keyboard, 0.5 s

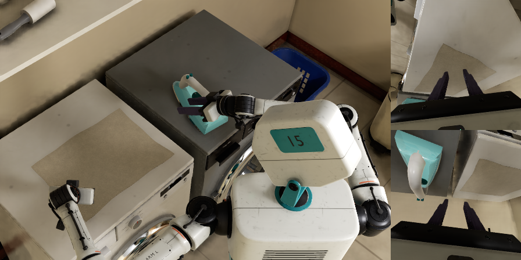R 60 1386 1204, -68 57 45, -60 -9 -80, 49. L -277 1496 909, 2 82 57, -100 0 3, 46. Camera 1567, 5 78 62, 100 -7 0

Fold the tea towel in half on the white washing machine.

R> a50 f69 s77 i4 q12 l1 x3
